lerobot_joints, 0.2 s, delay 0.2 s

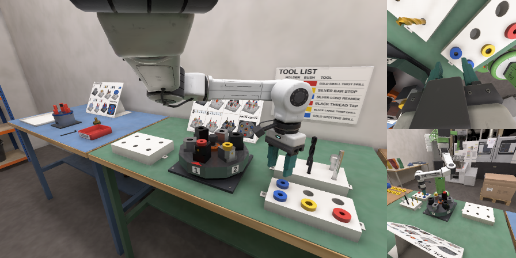R joints 0 68 98 98 -67 -86 -20, 585 -352 96, 0 0 -100, -98 -18 0, 48. Torso joints 555. Base. Camera 188 6 415, 91 -21 -36, -24 -97 -4
{"j1.pos": -0.2, "j2.pos": 68.0, "j3.pos": 98.2, "j4.pos": 98.0, "j5.pos": -66.8, "j6.pos": -85.7, "j7.pos": -20.5, "grip.pos": 51, "t1.pos": 554.7, "forward.pos": 0.0, "left.pos": 0.0, "turn_left.pos": 0.0}

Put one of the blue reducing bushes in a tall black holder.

{"j1.pos": 1.7, "j2.pos": 65.3, "j3.pos": 99.4, "j4.pos": 95.6, "j5.pos": -64.1, "j6.pos": -83.9, "j7.pos": -20.8, "grip.pos": 51, "t1.pos": 554.7, "forward.pos": -0.1, "left.pos": -0.1, "turn_left.pos": 0.0}
